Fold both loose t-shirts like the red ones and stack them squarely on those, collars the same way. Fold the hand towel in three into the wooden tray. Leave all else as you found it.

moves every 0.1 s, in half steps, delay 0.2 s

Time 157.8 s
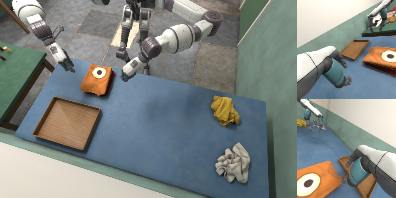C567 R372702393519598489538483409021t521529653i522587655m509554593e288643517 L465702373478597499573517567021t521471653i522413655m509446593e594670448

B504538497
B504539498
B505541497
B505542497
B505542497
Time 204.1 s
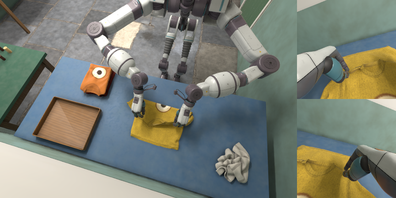C567 R483745328519595476454488412000t521549653i524569655m509554592e407687451 L537744312471595490506513599000t519450651i525433654m509444578e665688381

R500500498t502523491i504477490m500499496
Rt503525490i505475489
Rm500500496
Rm500500496
R500498502m500500496
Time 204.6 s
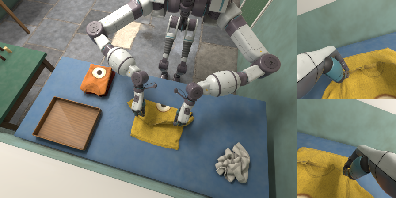C567 R483744328519595475454486412000t522553653i528565655m509554589e407687452 L537743313471595489506514599000t519450651i525433654m509444578e665689382

Rm500500496
Rm500500496
Rm500500496
Rm500500496
Rm500501497
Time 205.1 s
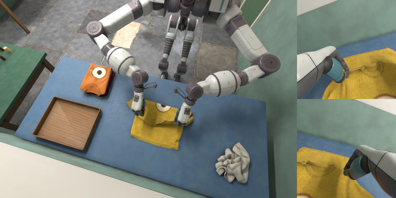C567 R483743328519595475454486412000t520553653i525566655m509554583e407687452 L537743313471595489506514599000t519450651i525433654m509444578e665689382

R502502496502500500500t504520492i504480491m500501500
R504506492504500500500t502503497i501495497m500500506
R508508486506500498500t501487500i497515501m500499511
R511510484506500496500t500480501i497517501m500500511
R511510482508500496500i497516500
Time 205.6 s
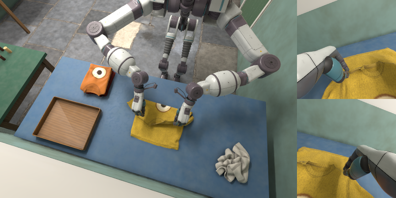C567 R483744327519595477454488412000t521552652i527566654m509554583e408687450 L537743313471595488506514599000t519450651i525433654m509444578e665689382

R509512482508500498500t500488501i499509500m500501504
R509512482508500498500
R511512482508500498500t500497500i499502500e517494475
R509510484508500496500
R509508484506500498500
